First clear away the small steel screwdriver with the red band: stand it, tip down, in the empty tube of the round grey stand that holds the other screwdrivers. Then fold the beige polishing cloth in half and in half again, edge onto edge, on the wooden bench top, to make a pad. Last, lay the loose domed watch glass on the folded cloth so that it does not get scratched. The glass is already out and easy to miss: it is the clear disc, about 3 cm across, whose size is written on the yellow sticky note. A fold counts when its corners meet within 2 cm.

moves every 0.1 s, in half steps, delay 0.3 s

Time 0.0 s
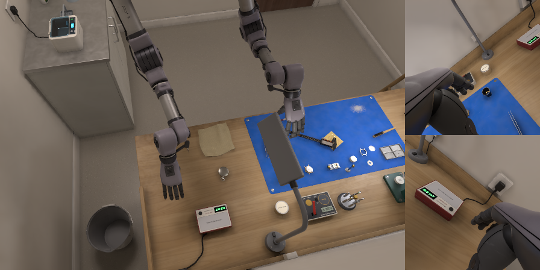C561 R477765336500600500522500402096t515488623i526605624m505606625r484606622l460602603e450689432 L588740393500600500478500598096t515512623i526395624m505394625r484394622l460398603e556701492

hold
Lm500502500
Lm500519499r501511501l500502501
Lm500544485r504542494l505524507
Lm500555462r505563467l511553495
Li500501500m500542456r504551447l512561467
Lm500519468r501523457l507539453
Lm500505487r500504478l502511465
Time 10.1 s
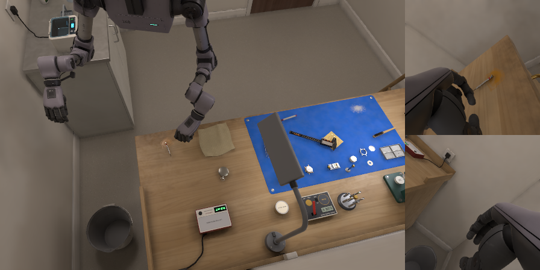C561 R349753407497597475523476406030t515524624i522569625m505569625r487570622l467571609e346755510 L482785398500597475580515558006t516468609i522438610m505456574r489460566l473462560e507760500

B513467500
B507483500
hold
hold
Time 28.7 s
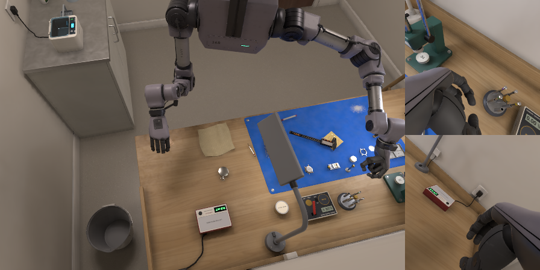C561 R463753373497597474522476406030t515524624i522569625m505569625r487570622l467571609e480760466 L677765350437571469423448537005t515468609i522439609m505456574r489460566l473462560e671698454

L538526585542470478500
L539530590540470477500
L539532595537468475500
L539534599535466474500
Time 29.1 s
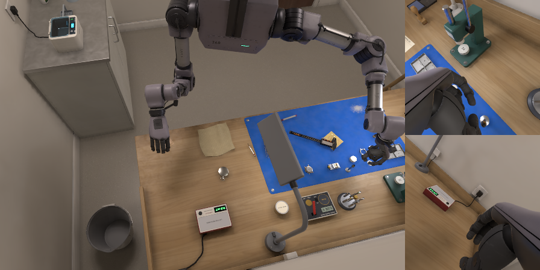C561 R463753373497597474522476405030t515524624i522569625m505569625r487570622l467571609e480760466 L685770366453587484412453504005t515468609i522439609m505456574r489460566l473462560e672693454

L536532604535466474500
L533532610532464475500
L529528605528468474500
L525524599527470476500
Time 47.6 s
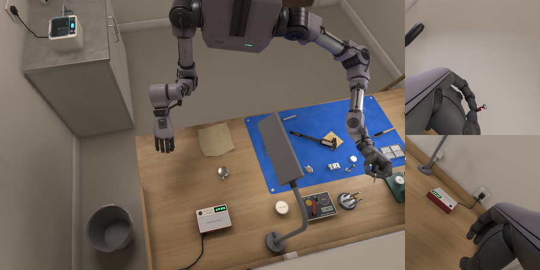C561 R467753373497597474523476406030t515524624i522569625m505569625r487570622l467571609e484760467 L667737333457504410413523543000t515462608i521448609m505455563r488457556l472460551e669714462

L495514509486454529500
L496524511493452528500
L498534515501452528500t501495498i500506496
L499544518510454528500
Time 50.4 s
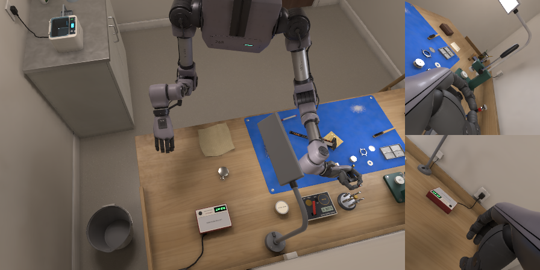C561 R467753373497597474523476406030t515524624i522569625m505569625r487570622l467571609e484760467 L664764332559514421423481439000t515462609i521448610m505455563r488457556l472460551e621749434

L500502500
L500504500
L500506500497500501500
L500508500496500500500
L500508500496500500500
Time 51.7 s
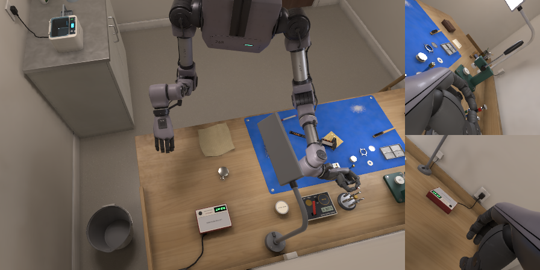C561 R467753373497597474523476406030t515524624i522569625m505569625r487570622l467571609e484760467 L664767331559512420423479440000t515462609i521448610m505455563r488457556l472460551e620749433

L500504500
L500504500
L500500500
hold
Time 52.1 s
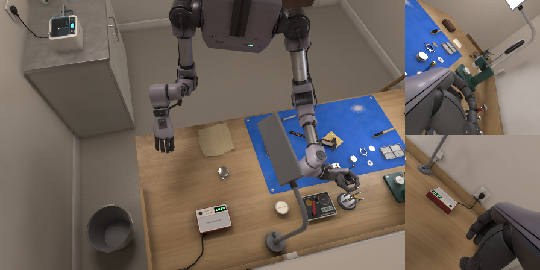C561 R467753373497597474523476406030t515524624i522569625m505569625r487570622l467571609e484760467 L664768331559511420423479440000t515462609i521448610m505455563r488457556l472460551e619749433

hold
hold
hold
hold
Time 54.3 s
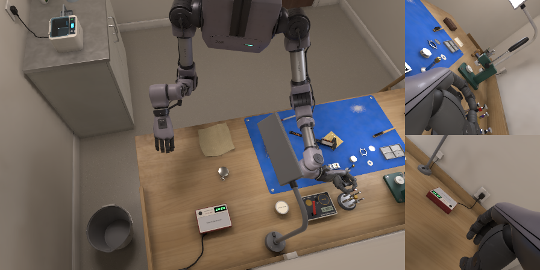C561 R467753373497597474523476406030t515524624i522569625m505569625r487570622l467571609e484760467 L664773331559510420423480440000t515462609i521448610m505455563r488457556l472460551e617749433

hold
hold
hold
hold
hold
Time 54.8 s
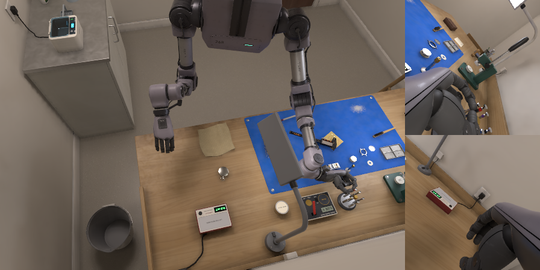C561 R467753373497597474523476406030t515524624i522569625m505569625r487570622l467571609e484760467 L664773331559511420423480440000t515462609i521448610m505455563r488457556l472460551e617749433

L501498498
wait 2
L500502500
hold
L498504499
hold
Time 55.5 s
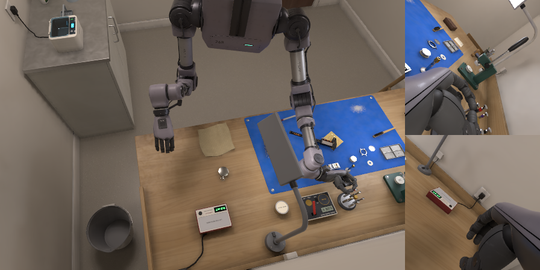C561 R467753373497597474523476406030t515524624i522569625m505569625r487570622l467571609e484760467 L664773331559511420423480440000t515462609i521448610m505455563r488457556l472460551e617749432

L500500500
hold
hold
hold
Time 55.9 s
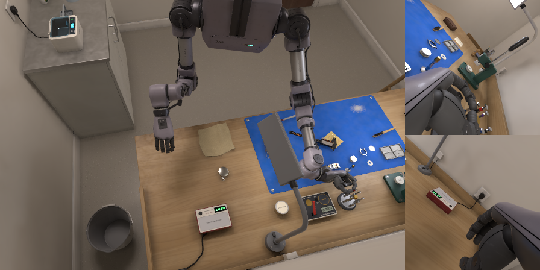C561 R467753373497597474523476406030t515524624i522569625m505569625r487570622l467571609e484760467 L664773331559511420423480440000t515462609i521448610m505455563r488457556l472460551e617749432

hold
hold
Lt502495497i500505497
Lt501498499i500502499
Lt500501500i500499500
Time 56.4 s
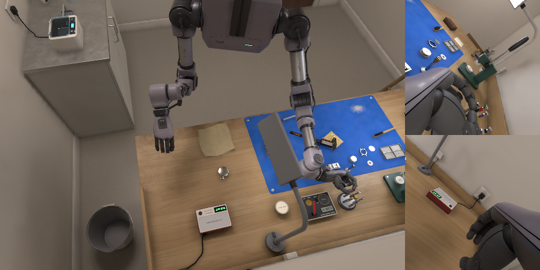C561 R467753373497597474523476406030t515524624i522569625m505569625r487570622l467571609e484760467 L664773331559511420423480440000t515462609i521448610m505455563r488457556l472460551e617749432

hold
Lt500502500i500498500
Lt500503500i500496500m500501503r500501502l500501502
Lt501505500i501493500m500501507r500502506l500502505
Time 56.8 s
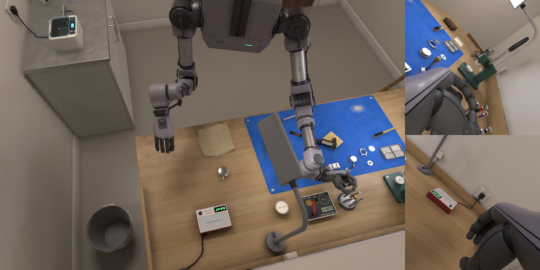C561 R467753373497597474523476406030t515524624i522569625m505569625r487570622l467571609e484760467 L664773331559511420423480440000t515462609i521448610m505455563r488457556l472460551e617749432

Lm500502507r500503507l501502506
Lt500502500m500501507r500502506l500501505
Lm500500505r500501505l500501504
hold
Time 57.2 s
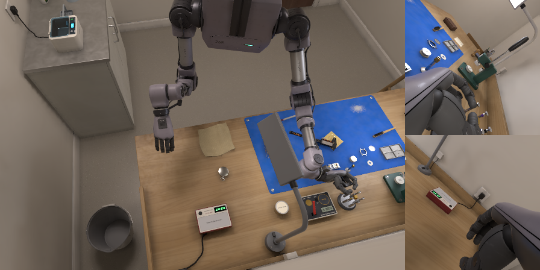C561 R467753373497597474523476406030t515524624i522569625m505569625r487570622l467571609e484760467 L664773331559511420423480440001t515466609i522443610m505456567r488459559l473461554e617749432

hold
Lm500500501
hold
hold
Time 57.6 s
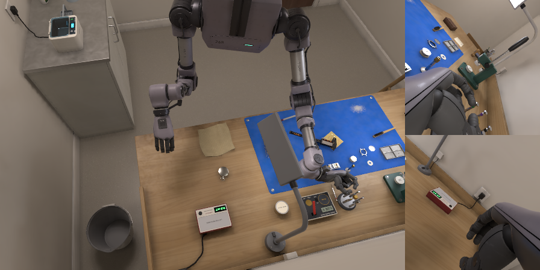C561 R467753373497597474523476406030t515524624i522569625m505569625r487570622l467571609e484760467 L664773331559511420423480440003t515467609i522440610m505457573r489460565l473463559e617749432

L492488510496504500500t500501500i500499500
L485476519492508498500
L478462527490514494500
L474450527488520489500
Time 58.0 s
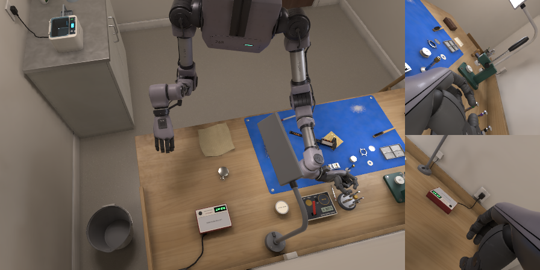C561 R467753373497597474523476406030t515524624i522569625m505569625r487570622l467571609e484760467 L663773331559510420423480440003t515467609i522440610m505457574r489460566l473463559e617749432

L472436514490528481500
L470428500495536472500
L473426487502538464500
L477430480506536460500
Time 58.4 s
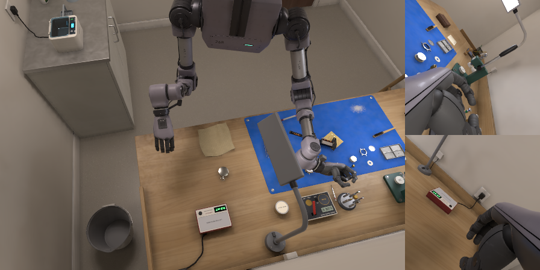C561 R467753373497597474523476406030t515524624i522569625m505569625r487570622l467571609e484760467 L658763336549501413415480451005t515468609i522439610m505457574r489460566l473463559e621752443

L479438472508534456500
L485450469511530456500
L490462469515528453500
L493472471517526452500
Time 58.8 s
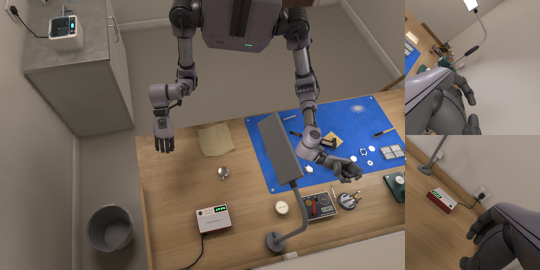C561 R467753373497597474523476406030t515524624i522569625m505569625r487570622l467571609e484760467 L651748332524494403403504476005t515468609i522439610m505457574r489460566l473463559e628752452

L493484476519524453500
L492492482519522453500
L491502488519522453500
L490508494520522452500
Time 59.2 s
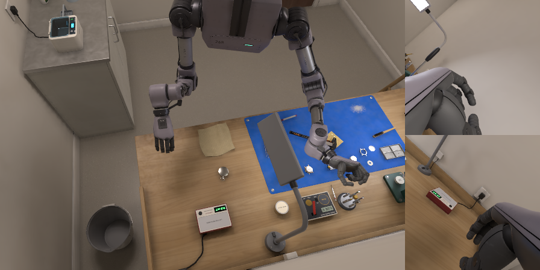C561 R467753373497597474523476406030t515524624i522569625m505569625r487570622l467571609e484760467 L648740326503501400408539498005t515468609i522439610m505457574r489460566l473463559e635748453

L488512498519520453500
L486516501519520453500
L485520506521522454500
L486522508521524454500
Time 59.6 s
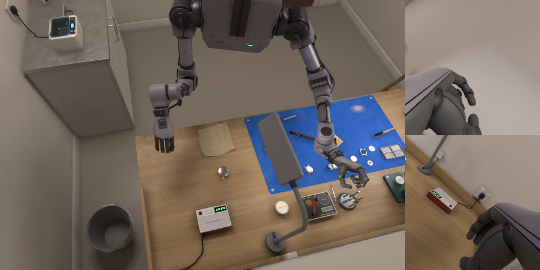C561 R467753373497597474523476406030t515524624i522569625m505569625r487570622l467571609e484760467 L645742323490517402428567519005t515468609i522439610m505457574r489460566l473463559e643744455

L491524509519522453500
L493526508519522453500
L498524508518524455500
L502524508518526455500
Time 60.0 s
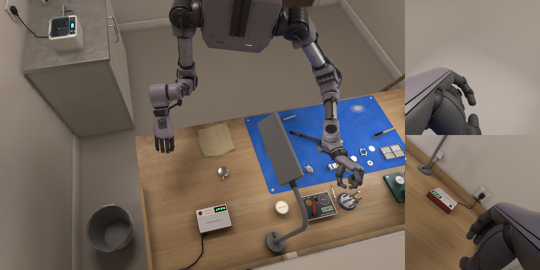C561 R467753373497597474523476406030t515524624i522569625m505569625r487570622l467571609e484760467 L642747325484535408459583539005t515468609i522439610m505457574r489460566l473463559e650739458

L504524509521528459500
L504522509525530463500
L503518511525532468500
L502514513523530471500
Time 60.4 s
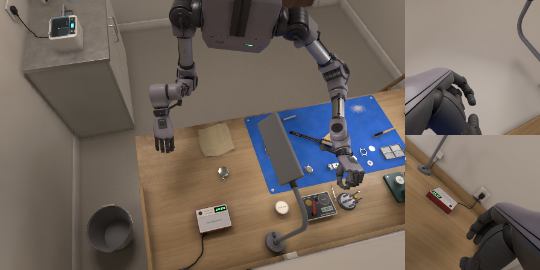C561 R467753373497597474523476406030t515524624i522569625m505569625r487570622l467571609e484760467 L642753327484553417497584554005t515468609i522439610m505457574r489460566l473463559e656732459

L497518517520530468500
L496520520519532462500
L494524524515534460500
L492528527513534459500
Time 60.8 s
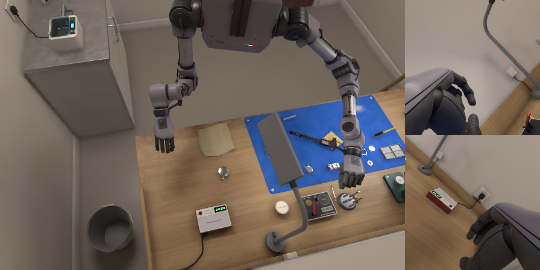C561 R467753373497597474523476406030t515524624i522569625m505569625r487570622l467571609e484760467 L642758330481570431529571564005t515468609i522439610m505457574r489460566l473463559e662724458

L493534528512536461500
L499540527512536461500
L516548520513534464500
L535556510516532468500
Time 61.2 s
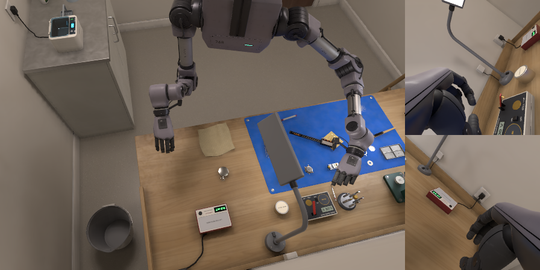C561 R467753373497597474523476406030t515524624i522569625m505569625r487570622l467571609e484760467 L641764336489581443563550560005t515468609i522439610m505457574r489460566l473463559e664721456

L547556498516526475500
L545552488517518486500
L535544487516514493500
L519534490513512498500
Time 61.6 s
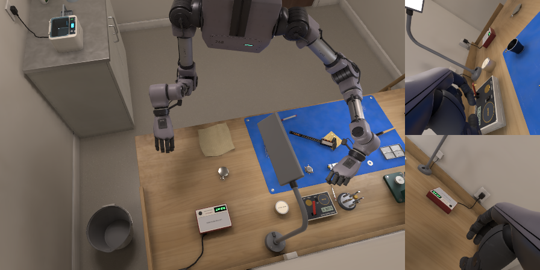C561 R467753373497597474523476406030t515524624i522569625m505569625r487570622l467571609e484760467 L646775340497588453585527545005t515468609i522439610m505457574r489460566l473463559e661724451

L507522495509506500500
hold
L500502500502500501500
hold
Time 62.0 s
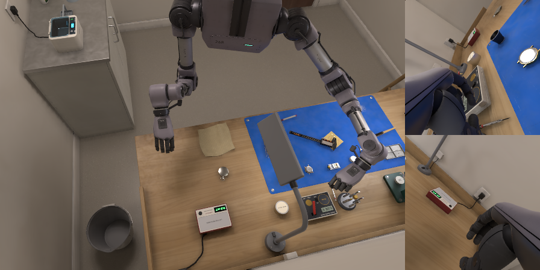C561 R467753373497597474523476406030t515524624i522569625m505569625r487570622l467571609e484760467 L652784338496592462591519538005t515468609i522439610m505457574r489460566l473463559e653729439

hold
hold
L503502499501504498500
L504506497501510498500
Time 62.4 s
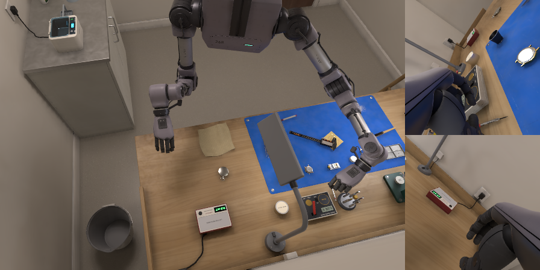C561 R467753373497597474523476406030t515524624i522569625m505569625r487570622l467571609e484760467 L652784338496593463591519538005t515468609i522439610m505457574r489460566l473463559e651729436

L502510497500512500500
L501512498
L500512500
L499512502
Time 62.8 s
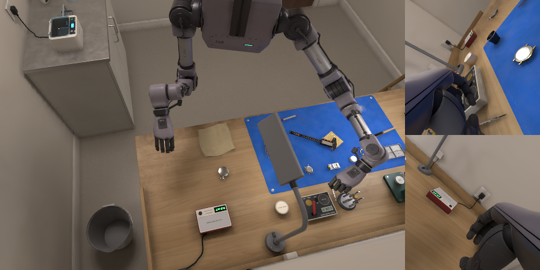C561 R467753373497597474523476406030t515524624i522569625m505569625r487570622l467571609e484760467 L653785337495593464592518534005t515468609i522439610m505457574r489460566l473463559e650729434

L500512500
L500512500
L500510500
L500510500
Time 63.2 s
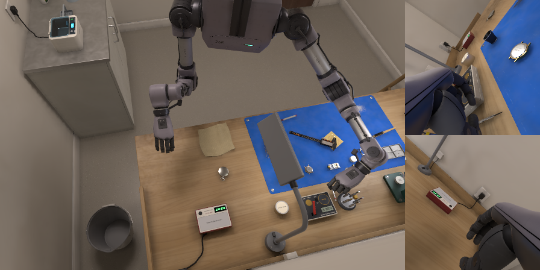C561 R467753373497597474523476406030t515524624i522569625m505569625r487570622l467571609e484760467 L653788337494593464593519532005t515468609i522439610m505457574r489460566l473463559e648729431

L500510500
L500512500
L500512500
L500512500
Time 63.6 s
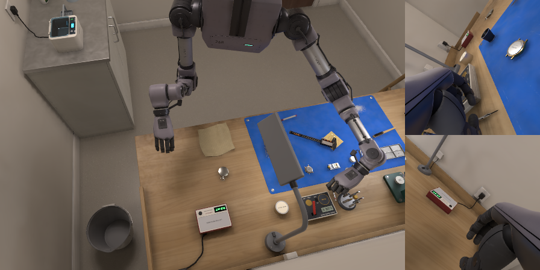C561 R467753373497597474523476406030t515524624i522569625m505569625r487570622l467571609e484760467 L653790337494593464593519532005t515468609i522439610m505457574r489460566l473463559e647729430

L500512500
L500510500
L500506500
L502506501
